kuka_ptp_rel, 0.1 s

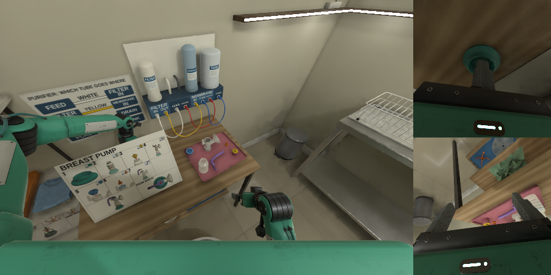R joints -23 -1 -11 143 -2 -92 8, 359 -176 879, 46 12 -88, -3 99 12, 110. L joints 87 43 -124 67 -79 69 -10, 636 449 836, -18 11 -98, -52 -85 0, 0. Torso joints 707. Base. Camera 134 2 1498, 68 0 -73, 0 -100 0

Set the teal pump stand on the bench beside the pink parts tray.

L: PTP_REL {A1 0.12, A2 0.48, A3 -0.10, A4 0.69, A5 -0.25, A6 -0.34, A7 0.51}
